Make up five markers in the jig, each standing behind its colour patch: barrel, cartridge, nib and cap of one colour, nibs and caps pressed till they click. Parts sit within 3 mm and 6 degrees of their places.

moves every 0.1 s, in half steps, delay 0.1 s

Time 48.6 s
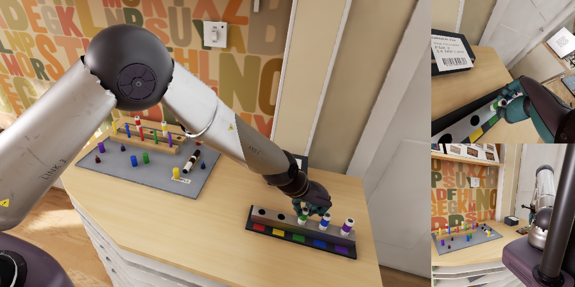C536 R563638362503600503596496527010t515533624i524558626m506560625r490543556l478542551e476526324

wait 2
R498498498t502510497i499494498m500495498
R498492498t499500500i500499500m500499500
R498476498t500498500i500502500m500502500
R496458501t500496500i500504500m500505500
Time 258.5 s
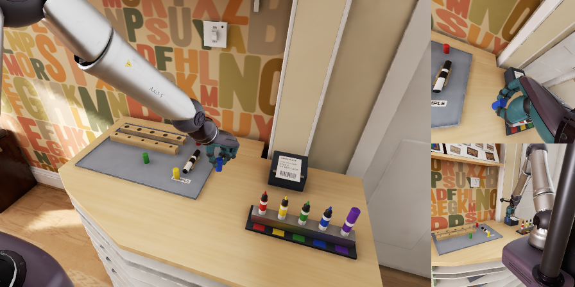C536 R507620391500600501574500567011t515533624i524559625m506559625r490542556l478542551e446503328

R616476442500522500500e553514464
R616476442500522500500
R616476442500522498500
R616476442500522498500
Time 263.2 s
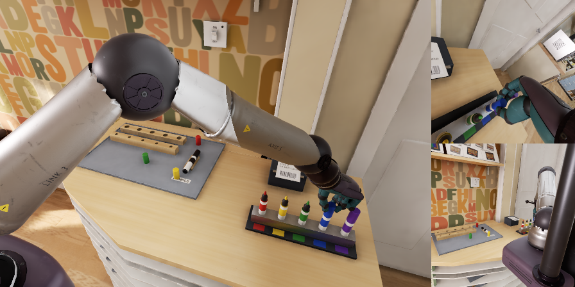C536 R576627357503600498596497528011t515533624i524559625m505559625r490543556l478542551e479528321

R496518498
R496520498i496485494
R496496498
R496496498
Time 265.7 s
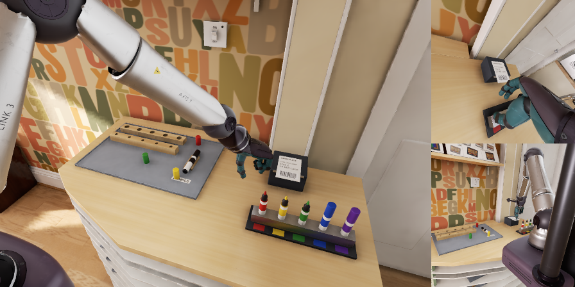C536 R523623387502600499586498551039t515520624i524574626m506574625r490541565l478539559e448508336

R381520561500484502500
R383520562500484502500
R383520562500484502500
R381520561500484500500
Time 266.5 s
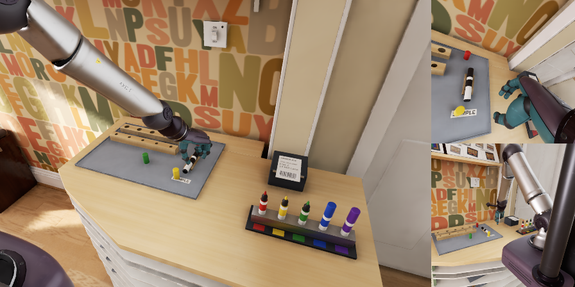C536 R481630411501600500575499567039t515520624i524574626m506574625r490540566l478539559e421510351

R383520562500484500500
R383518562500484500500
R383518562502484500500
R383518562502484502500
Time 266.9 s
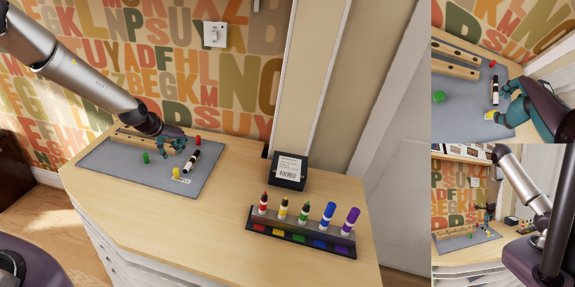C536 R462633421501600500569500573039t515520624i524574626m506574625r490540566l478539559e410513355

R385520560502484502500
R396520553500486502500
R414522545500488500500
R440524531500492500500
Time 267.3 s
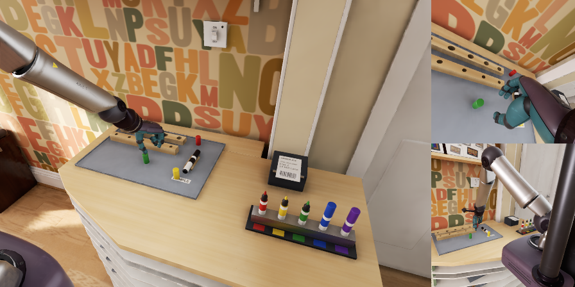C536 R443637432500600500562500579039t515520624i524574626m506574625r490540566l478539559e398518358

R461526519500494500500
R481522508
R492516503
hold
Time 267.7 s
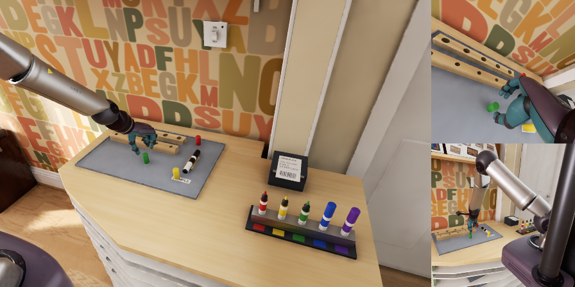C536 R435642436500600500559500581039t515520624i524574626m506574625r490540566l478539559e392524361

hold
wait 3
R504500497
hold
R504500497
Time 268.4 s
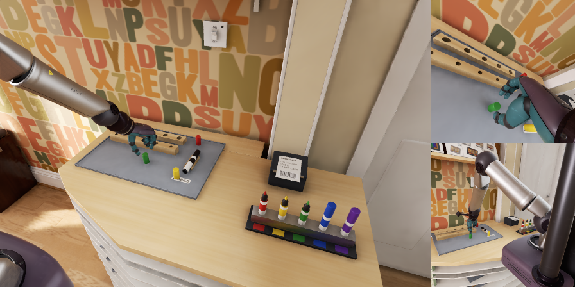C536 R436642436500600500559500581039t515520624i524574626m506574625r490540566l478539559e392524362

hold
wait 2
R502510498
R502522498
R500532498
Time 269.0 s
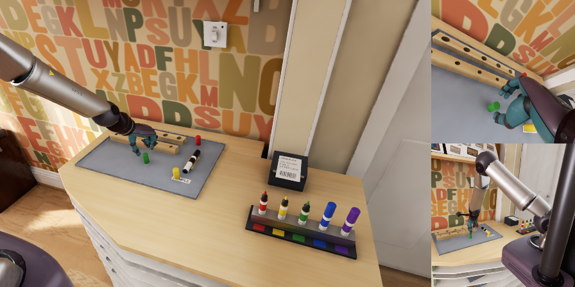C536 R436643436500600500559500581039t515520624i524574626m506574625r490540566l478539559e392525363

R500534498
R501528496
R501520496
hold
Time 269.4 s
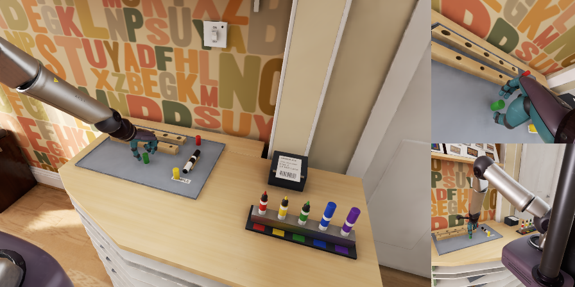C536 R436649436500600500559500581039t515520624i524574626m506574625r490540566l478539559e392529365

hold
hold
R502498498t500505500i500494500m501495500
hold
Rt500505500i500493500m500495500
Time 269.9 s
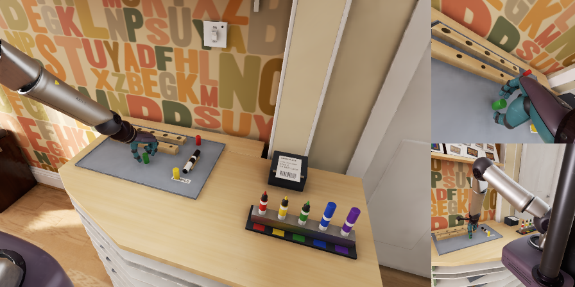C536 R436650436500600500559500581034t515522624i524571626m506572625r490540566l478539559e392529365

Rt500504500i500493500m500495500
Rt500504500i500493500m500495500
Rt499504500i500493500m500495500
Rt499504500i500493500m500495500
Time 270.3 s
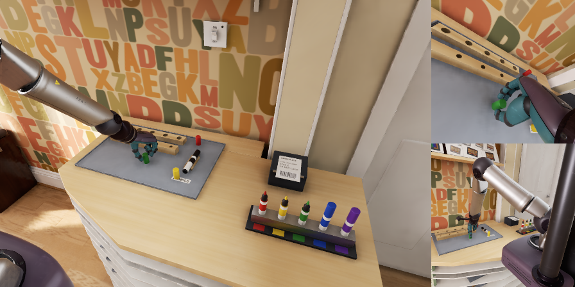C536 R436650436500600500559500581023t516527624i524563626m507566625r490540566l478539559e392529365

Rt500504500i500493500m500495500
Rt501500500i500498499m500495500
R500490498m500495500
R502478496m500494500
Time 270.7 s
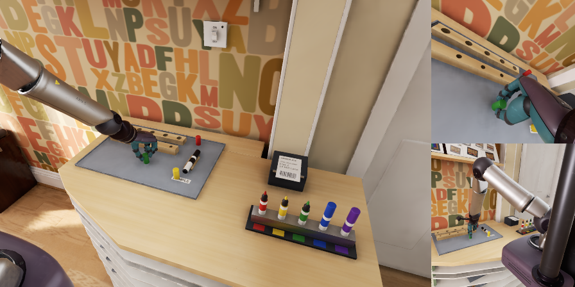C536 R436650436500600500559500581015t515528625i524558627m506560626r490540566l478539559e392529365

R509460493t500507499i499496499m500498499
R520448486502502500500t500517496i498492498m499496497r500501498l501500499
R543444475502506500500t501522493i498490496m499493495r500500497l501500497
R568446460500510500500
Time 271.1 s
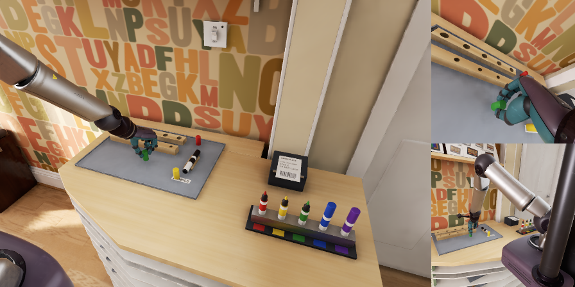C536 R438643435500600501559499580013t514530625i524557626m506558625r490540565l479539559e394523361

R591454447500514502500i498489496m500491496r500500497
R604462441500516502500r500500497l500500498
R611468436500516500500l500500498
R611470436498516500500r500500497l500501498
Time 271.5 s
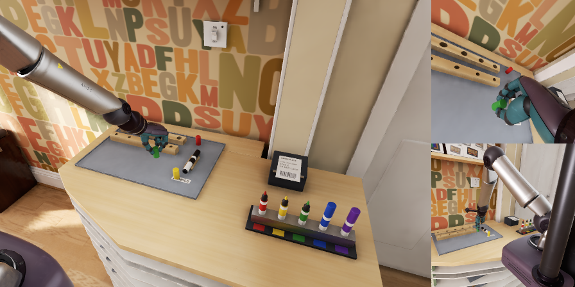C536 R454635425500600501566500575012t514531624i524557626m506558625r490540561l479540555e405515357

R611470434500516500500
R613472436500516500500r500501497l500501498
R613472434500518500500
R613472436500518500500
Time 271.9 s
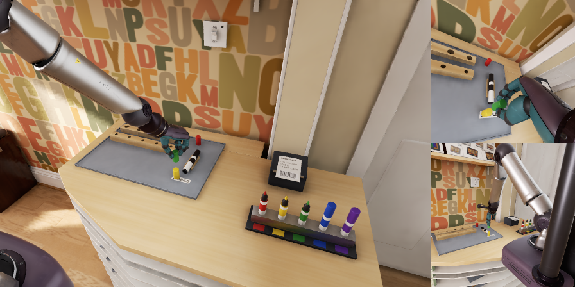C536 R474630414500600500573500568012t514531624i525557626m507558625r491541558l479541553e418510351

R611472436500516500500t503519494i497489496r499501499l500501498
R613472434500516500500
R613472434500516500500
R611470436500518500500r500502499
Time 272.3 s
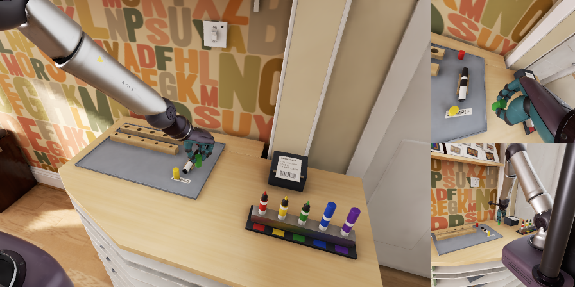C536 R494626402500600500580500560012t514531624i524557626m507558625r490541557l478542551e431507344

R611470436500516498500
R611472434500516498500
R611472434500516500500
R611472436500518500500e566502454
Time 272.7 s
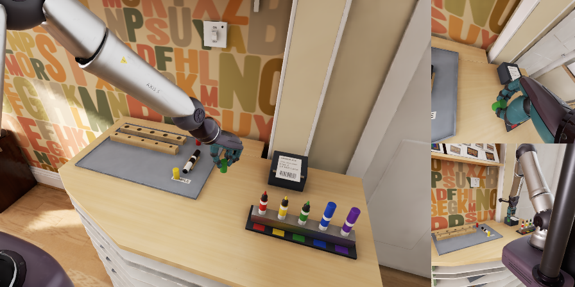C536 R511621392500600500585500553012t514531624i524557626m507558625r490543556l478542551e440506338

R611472436500518500500e564504454
R611472436500516498500e560508457
R611472434500516498500e555512463
R611472436500516500500e555516465
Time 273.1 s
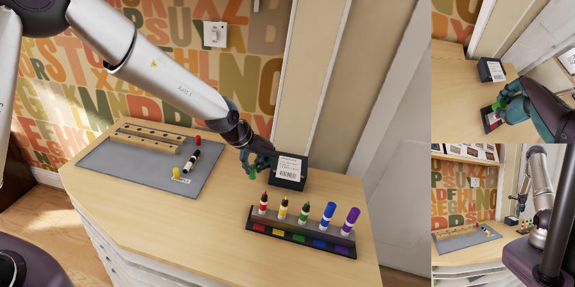C536 R534616379500600500591500542012t514531624i524557626m507558625r490543556l478542551e454507328

R611474436500516500500e554522469
R609476437502516500500
R596490442502516498500
R581504450500514498500
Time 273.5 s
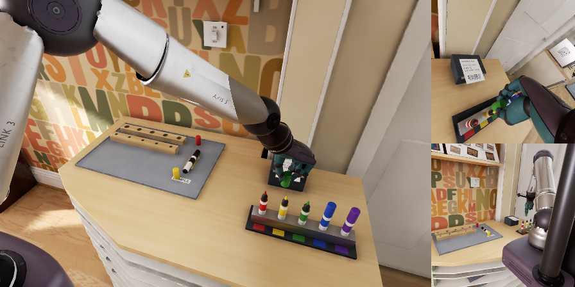C536 R554611367500600500594500533012t514531624i524557626m507558625r490543556l478542551e463511323

R555520465
R533526478
R513524492500502500500
R502516496
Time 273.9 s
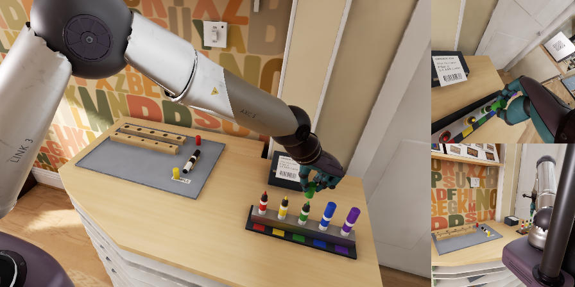C536 R563615361500600500596500528012t514531624i524557626m507558625r490543556l478542551e469516322

R498508498
hold
hold
hold
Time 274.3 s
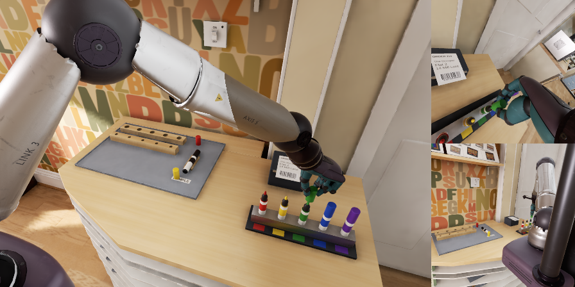C536 R564617361500600500596500528012t514531624i524557626m507558625r490543556l478542551e469517322

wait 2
R496498499
hold
R496498499
hold
Rt504518495i498488496
hold
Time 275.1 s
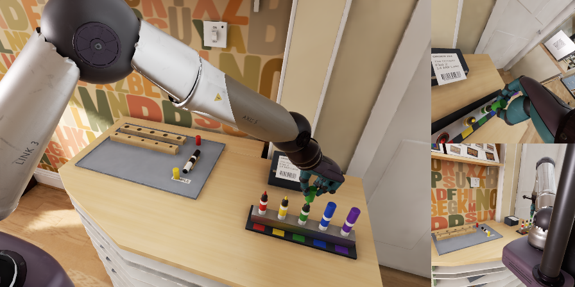C536 R563617361500600500596500528012t514530624i524557626m507558625r490543556l478542551e469517323

R496498499500500498500
R496500499501500494500t503520494
R496502501501500490500
R496506499
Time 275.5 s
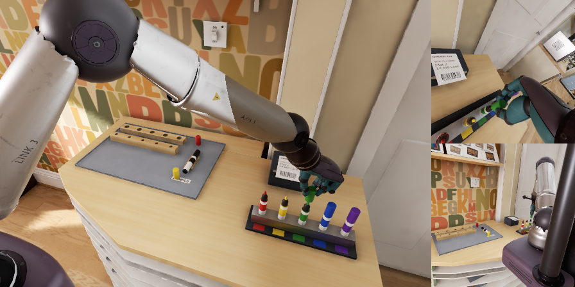C536 R563617362503600500596497528012t515530625i525557626m507558625r490543556l478542551e468516324

R498508500t503521493i496488495m499491496
R498510498502500498500t503522493
R498512500i496487495m499490496
R498512498t503523492
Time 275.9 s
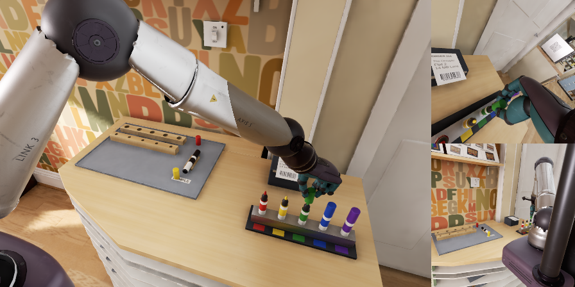C536 R563619362505600501596495528012t515530625i524557626m506557625r490543556l478542551e468517324

R498512498
R498510498i497486494
R498510500t503524491m500490495
R498510500i497485494
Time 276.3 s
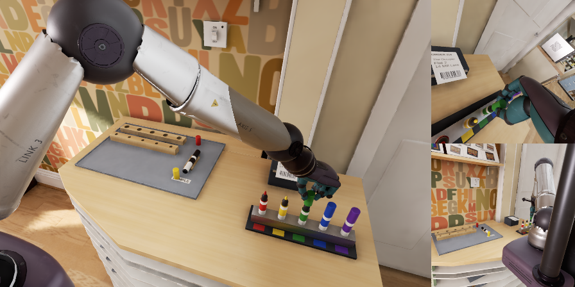C536 R563622362505600501596495528012t515530624i524557626m506557625r490543556l478542551e469518325

R498512500
R498512498t503525491m499489495
R496512498
R496510498t503526490i497484493m500489494
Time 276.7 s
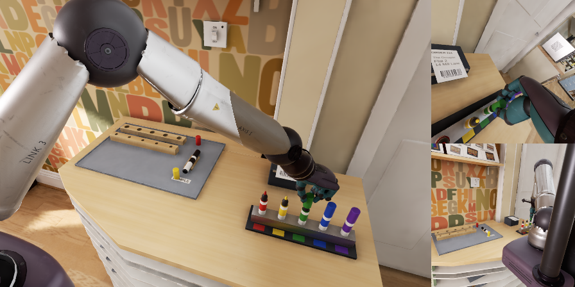C536 R563624362505600501596495528011t515531624i524557626m505557625r490543556l478542551e470519326

R498510500
R498510500
R498510500
R498512498
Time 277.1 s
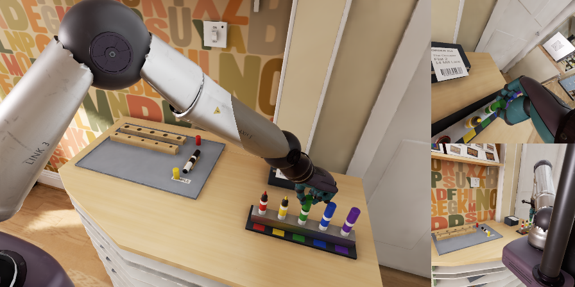C536 R563626362505600501596495528011t515531624i526556625m507558625r490543556l478542551e471520326

R498512498
R498512498
R496514498
R496518498
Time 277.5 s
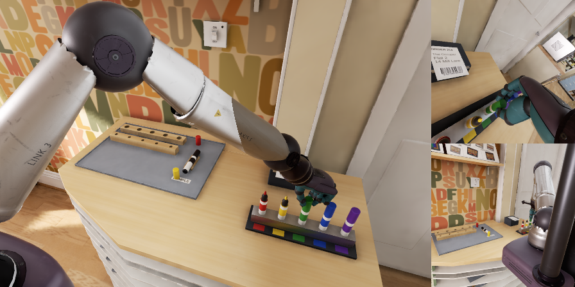C536 R563627362506600502596494528011t514531624i526556625m507558625r490543556l478542551e471521327

R498498500500500500500
hold
hold
R498498498
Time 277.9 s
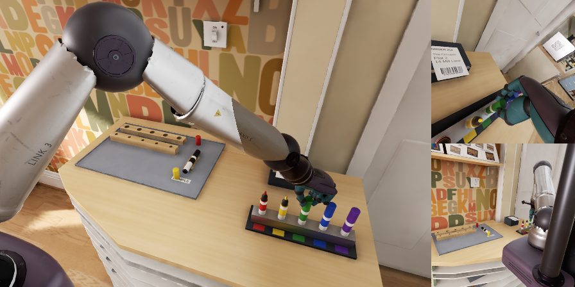C536 R563627362505600502596494528011t514531624i526556625m507558625r490543556l478542551e471521327

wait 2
Rt506526491
R496498498500500500500t503513496i497493497m499494497
R496494498t499500500i500499500m500499500
R498484498t499498500i500502500m500502500
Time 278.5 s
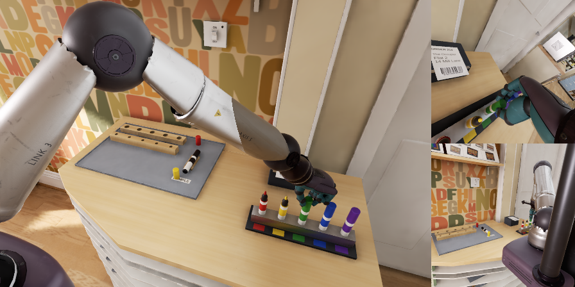C536 R563627362505600501596495528011t515530624i526556625m507558625r490543556l478542551e471521327

R498466500t500496500i500504500m500504500
R489448505t501492500i501513500m500511500r500499502l500499501
R470434514500502500500t501488500i500518500m500515500r500497503l501497503
R442444529500504502500t501493500i499513500m500511500r500499505l501498505
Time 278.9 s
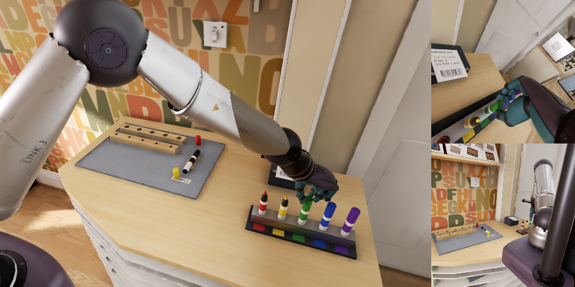C536 R563623362505600501596495528022t514525624i526562626m507563625r490543556l478542551e469518326

R414472543500508502500t500498500i498506500r500499503
R394500555500510502500i498500500r500500502l500500502
R385518560500510502500r500500503l500500503
R383524560500510502500t500501500r500501504
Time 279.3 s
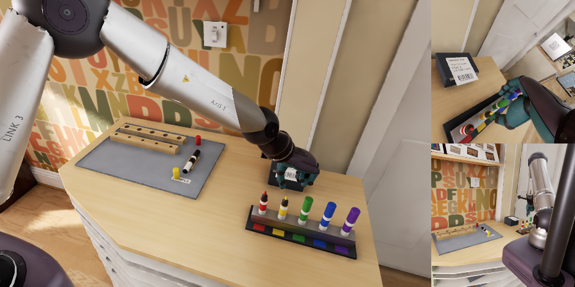C536 R547617371504600501597496523040t515519624i524574626m507574625r490541561l479539556e452512337

R383528560500510502500l500500503
R383528560498510502500r500500502
R383528560498508502500
R383528560500508502500r500499501
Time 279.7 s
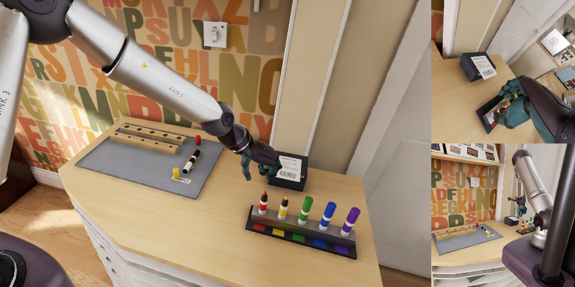C536 R527622382503600501599497517039t515520624i524574626m507574625r490542565l478539559e434514351

R386528558500510502500
R386530558500510502500r500499501
R385530560500510502500
R385530560500510502500
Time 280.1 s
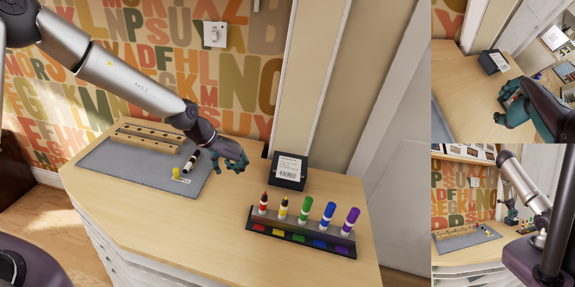C536 R509627392502600501599498512039t515520624i524574626m507574625r490541566l478539559e419518359

R385528560500510502500
R385528560500508502500
R385528560500508502500
R392530555500508502500
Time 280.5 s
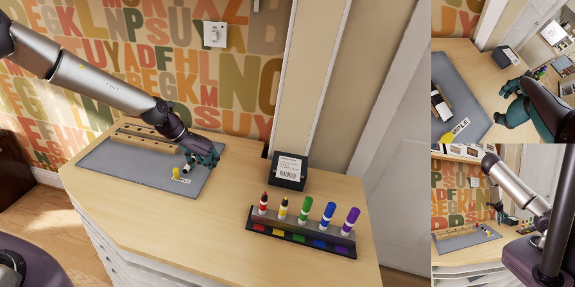C536 R486633405501600501600499505039t515520624i524574626m507574625r490540566l478539559e396527365

R407530547500508502500
R429530535500506502500e457534507
R453530524500504502500e475528509
R472528513e489522509
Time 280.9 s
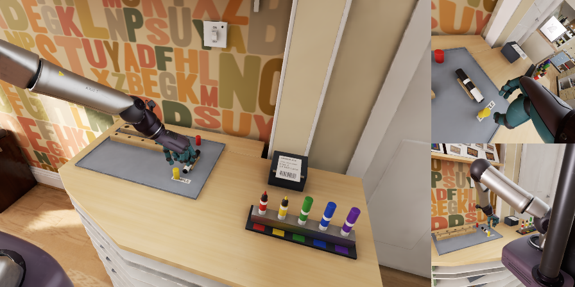C536 R471637413501600500600499501039t515520624i524574626m507574625r490540566l478539559e388532366

R487522506
R496514499
hold
hold
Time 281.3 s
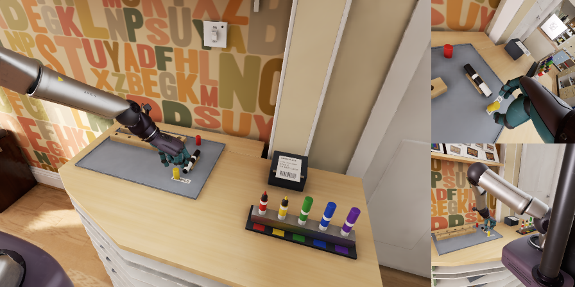C536 R467642415500600500600500500039t515520624i524574626m507574625r490540566l478539559e386535367

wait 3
R504500499
R504500497
hold
hold
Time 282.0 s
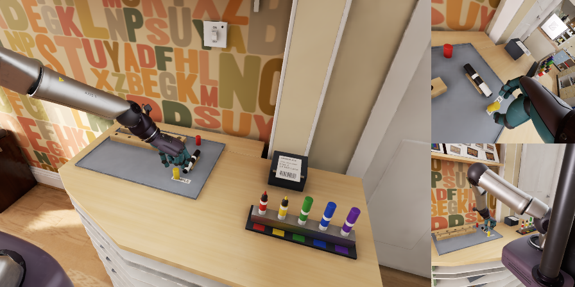C536 R468642415500600500600500500039t515520624i524574626m507574625r490540566l478539559e386535367

R502498498
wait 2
R500510498
R500522498
R500534498
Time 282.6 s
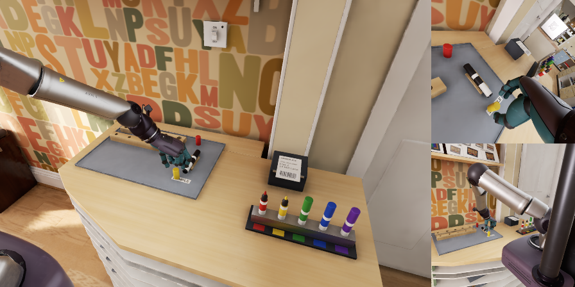C536 R468643415500600500600500500039t515520624i524574626m507574625r490540566l478539559e386536367

R502536498
R502528498
R502518496
hold
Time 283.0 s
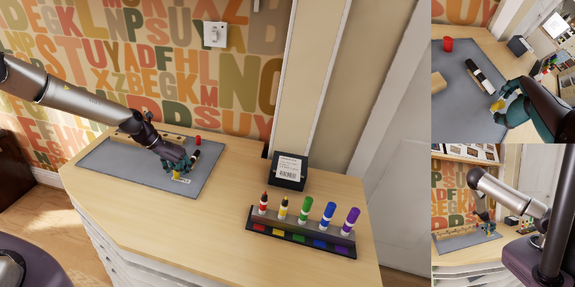C536 R468649415500600500600500500039t515520624i524574626m507574625r490540566l478539559e387540370

R500502498
hold
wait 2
Rt500505500i500494500m500495500
hold
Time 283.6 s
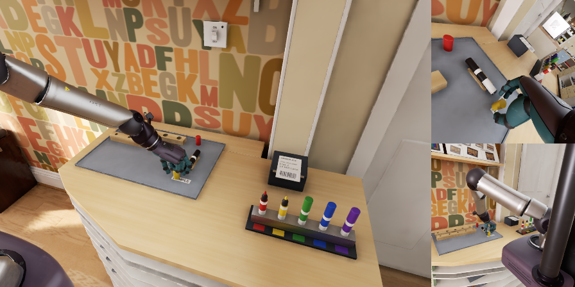C536 R468650415500600500600500500037t515521625i524572626m507573625r490540566l478539559e387541370

Rt500505500i500494500m500495500
Rt500505500i500494500m500495500
Rt500504500i500494500m500495500
Rt500505500i500493500m500495500
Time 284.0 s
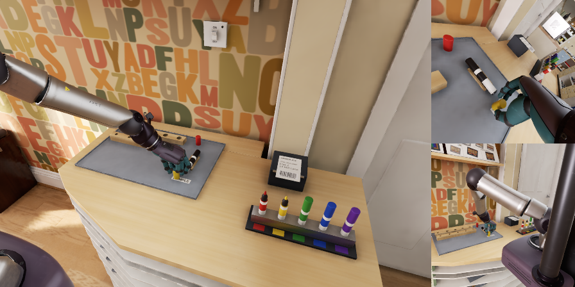C536 R468650415500600500600500500024t515526625i524565626m507567625r490540566l478539559e387541370

Rt500505500i500493500m500495500
Rt500505500i500493500m500495500
Rt500500499i499498499m500495500
Ri499499499m500497500
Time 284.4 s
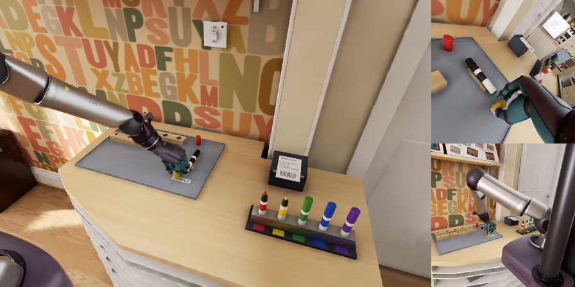C536 R468650415500600500600500500015t515529625i524559626m507561626r490540566l478539559e387541370

Rt501512497i498493498m499496498r500500499
Rt502522494i498489497m499494497r500500497l501500497
Rm499493497
R500490498i498488496m500493496r500500497
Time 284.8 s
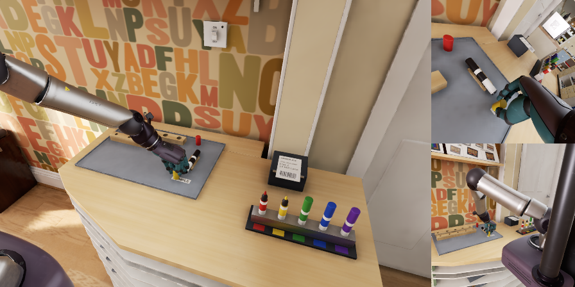C536 R468650415500600500600500500012t515532624i524558626m506560625r490540564l479539557e387541370

R502478496m500492496r500500497l501501498
R509462493t502518494r500500497l501501498
R518448488r500500497l500500498
R540440475500496500500r500500497l500500498
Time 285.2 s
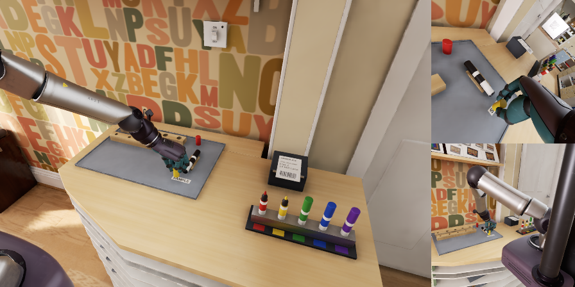C536 R469644414500600500600500500012t514532624i524558626m506560625r490540560l479540554e387537368

R561438461500494500500
R585444450500492500500r500501497l500501498
R598450444500492500500
R605454439500490500500
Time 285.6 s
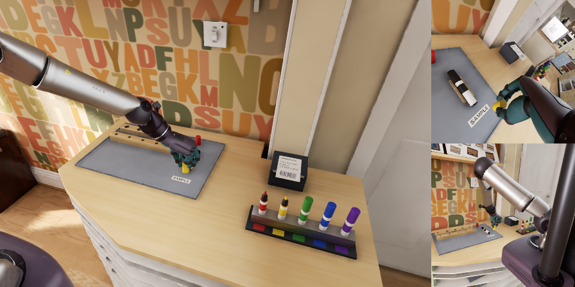C536 R482634406500600500600500505012t514532624i524558626m506560625r491541557l479541552e397527364

R605456437500490500500r499501499l500501499
R605456437500490500500
R607456437502490498500
R607456437502490498500r500502499
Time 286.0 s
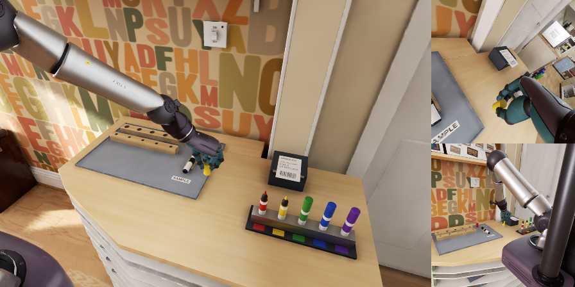C536 R501626395500600500599500511012t514532624i524558626m506560625r490542556l478542551e413517359

R605456437500490500500
R605456437500490500500
R605456437500490500500
R607456437502490498500
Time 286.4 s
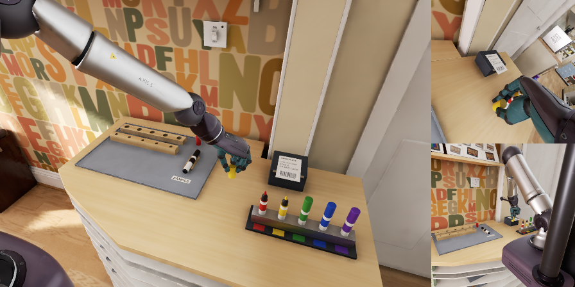C536 R517620385500600500599500516012t514532624i524558626m506560625r490543556l478542551e426512352

R607456437502490498500
R607458437500490500500
R605466437500490500500
R594482443500490500500
